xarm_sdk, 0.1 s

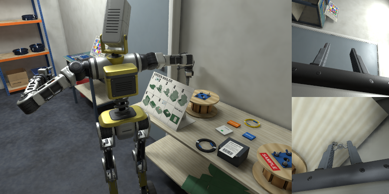R 328 -673 894, 0 -1 -100, 91 -41 0, 33. L 419 394 1129, 91 -41 0, 0 0 100, 50. Base. Camera -1119 223 1620, 84 -29 -46, -34 -94 -2
right.set_servo_cartesian([328.1, -673.2, 894.3, 179.9, 0.3, 65.6])
right.set_gripper_position(253)
left.set_servo_cartesian([418.6, 393.7, 1128.6, 90.1, 0.0, 66.1])
left.set_gripper_position(385)
base.move(0.0, 0.0, 0.0)

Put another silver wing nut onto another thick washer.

right.set_servo_cartesian([316.0, -669.7, 910.3, 179.9, 0.3, 75.1])
right.set_gripper_position(7)
left.set_servo_cartesian([418.5, 393.6, 1128.4, 90.1, 0.0, 66.1])
